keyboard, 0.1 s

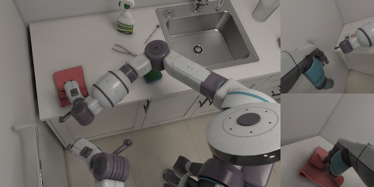R -235 1258 573, -14 91 40, -32 -42 85, 1, tips 22 41 153, 31 62 155, 5 63 154. L -95 994 190, 1 100 0, 86 -1 -51, 60, tips 21 -18 153, 30 -98 155, 5 -98 154. Camera 1300, 9 91 41, 100 -10 0

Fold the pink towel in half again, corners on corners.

R> z2 thumb -1 -16 4 index 0 16 3 middle 0 9 1
